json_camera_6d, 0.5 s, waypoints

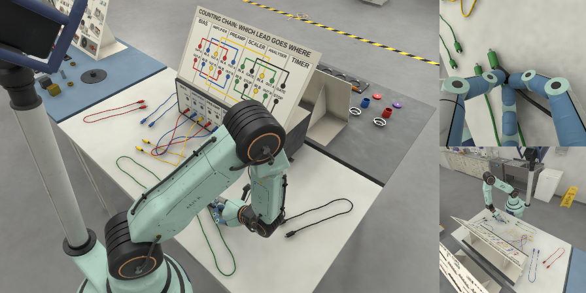R -6 219 1050, -55 5 83, 46 85 25, 7, tips 0 -19 146, 8 -1 141, -7 -1 141. Base. Camera 925, 0 -69 -72
{"arm": {"position": [-0.006, 0.219, 1.050], "rotation": [0.700, -0.517, 0.493, 0.456, 0.855, 0.249], "gripper": 0.007, "thumb": [0.000, -0.019, 0.146], "index": [0.008, -0.001, 0.141], "middle": [-0.007, -0.001, 0.141]}, "base": [0.000, 0.000, 0.000]}

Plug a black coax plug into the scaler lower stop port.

{"arm": {"position": [-0.006, 0.219, 1.050], "rotation": [0.700, -0.517, 0.493, 0.456, 0.855, 0.249], "gripper": 0.008, "thumb": [0.000, -0.019, 0.147], "index": [-0.007, -0.003, 0.133], "middle": [0.008, -0.003, 0.132]}, "base": [0.000, 0.000, 0.000]}
